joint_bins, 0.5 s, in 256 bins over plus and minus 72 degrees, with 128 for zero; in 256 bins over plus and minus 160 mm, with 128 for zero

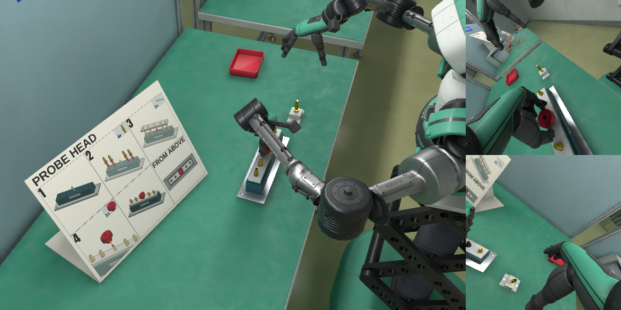R joints 90 42 -57 119 -120 104 -116, 486 -104 220, 0 0 -100, 100 0 0, 96, tips 15 -12 123, 21 106 124, 4 106 125, -13 107 122, -28 104 102. L joints 100 57 -93 97 120 -63 -52, 500 148 89, 0 -2 -100, -8 100 -2, 28, tips 15 -17 125, 15 -76 125, 6 -44 74, -10 -40 66, -22 -40 59. Torso joints 220. Base. Camera 203 1074 1036, 28 -64 -71, -92 -40 0

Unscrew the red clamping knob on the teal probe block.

128 128 128 128 128 128 128 255 128 128 128 128 128 128 128 128 128 128 128 128 128 128 128 128 128 128 128 128 128 127 51 128 123 128 128 133 128 128 128 128 128 128 128 128 128 128 128 128 128 128
